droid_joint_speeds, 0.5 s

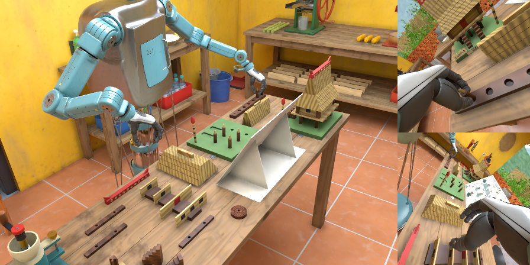R joints -27 36 37 125 77 -85 -50, 269 -382 974, 0 0 -100, 65 76 0, 52, tips 15 13 124, 24 80 126, 6 80 125. L joints 16 50 -21 63 66 -34 -17, 463 511 813, 0 0 -100, -100 1 0, 12, tips 15 -34 124, 24 -61 126, 7 -59 125. Torso joints 412. Base. Camera 894 -1337 1641, -35 79 -50, 93 37 -5

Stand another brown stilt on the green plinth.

[0.00, 0.00, 0.00, 0.00, 0.00, 0.00, 0.00, 0.46, 0.000, 0.000, 0.000, 0.000, 0.000, 0.000, 0.000, 0.000, 0.000, 0.00, 0.00, 0.00, 0.00, 0.00, 0.00, 0.00, 1.00, 0.002, -0.017, -0.006, -0.001, 0.004, -0.004, -0.002, 0.008, -0.004, 0.000, 0.000, 0.000, 0.000]
